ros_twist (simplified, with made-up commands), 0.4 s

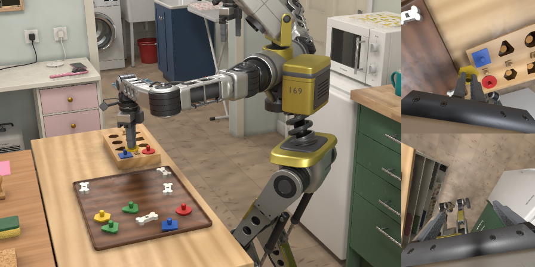R 378 -278 346, 0 0 -100, 0 -100 0, 110. L 402 364 99, 0 0 -100, 32 -95 0, 12. Base. Camera -745 1698 800, 51 -78 -36, -84 -54 -3

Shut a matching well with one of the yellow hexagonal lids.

right_twist: {linear: {x: 0.000, y: 0.000, z: 0.000}, angular: {x: 0.00, y: 0.00, z: 0.00}}
right_gripper: {position: 0.110}
left_twist: {linear: {x: 0.090, y: -0.225, z: -0.015}, angular: {x: 0.01, y: 0.01, z: 0.18}}
left_gripper: {position: 0.000}
cmd_vel: {linear: {x: 0.000, y: 0.000}, angular: {z: 0.000}}
